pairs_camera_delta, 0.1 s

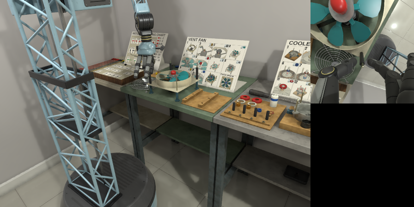R -36 -186 1242, 7 91 41, -35 41 -84, 28, tips 0 -27 176, 30 120 161, 0 24 179, -30 121 160. Camera 1322, -8 -89 -45

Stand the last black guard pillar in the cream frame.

position x=+0 y=-12 z=-6 grip=+1 thumb thumb_x=+0 thumb_y=+0 thumb_z=+0 index index_x=+0 index_y=+4 index_z=-3 middle middle_x=+0 middle_y=+1 middle_z=+0 ring ring_x=+0 ring_y=+3 ring_z=-2
